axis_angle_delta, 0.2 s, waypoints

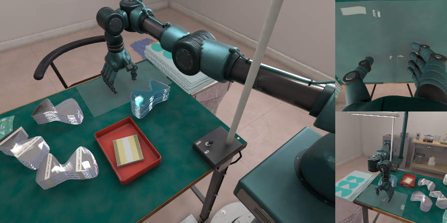R 732 241 22, 0 0 -100, 0 100 0, 84, tips 0 -52 145, 35 50 147, 12 49 147, -12 50 147, -35 50 147. Camera 52 489 559, 57 -40 -72, -58 -82 -1

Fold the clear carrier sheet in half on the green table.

position: 0.0 0.1 -0.6; rotation: 0.29 -0.49 0.82 0.1; gripper: 8.4; thumb: 0.0 0.0 0.0; ring: 0.0 0.0 0.0; little: 0.0 0.0 -0.1
